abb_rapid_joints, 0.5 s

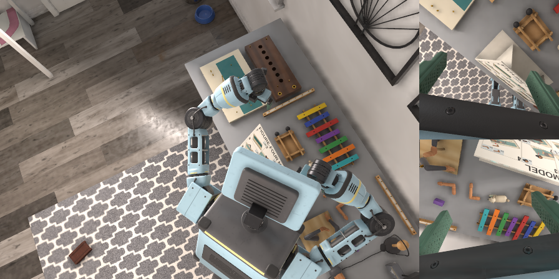R joints 122 26 -62 113 -65 115 -85, 351 -102 409, 0 0 -100, 0 100 0, 110. L joints 127 39 -77 75 97 -115 39, 544 286 408, 0 0 -100, 0 -100 0, 110. Torso joints 459. Base. Camera -10 -66 1926, 18 27 -95, 57 -81 -12
T_ROB_R: MoveAbsJ [122.1,26.3,-62.1,112.6,-65.2,115.3,-85.4], vmax, fine, tool0;
T_ROB_R: g_MoveTo 110.0;
T_ROB_L: MoveAbsJ [126.5,38.7,-77.4,74.8,97.1,-115.1,39.1], vmax, fine, tool0;
T_ROB_L: g_MoveTo 110.0;
Set_torso [458.5];
Set_base [0.0,0.0,0.0];

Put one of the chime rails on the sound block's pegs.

T_ROB_R: MoveAbsJ [127.8,40.0,-80.8,117.6,-68.3,101.3,-83.3], vmax, fine, tool0;
T_ROB_L: MoveAbsJ [126.9,38.7,-77.2,74.6,97.1,-115.3,39.1], vmax, fine, tool0;
Set_torso [456.7];
Set_base [0.0,0.1,0.0];
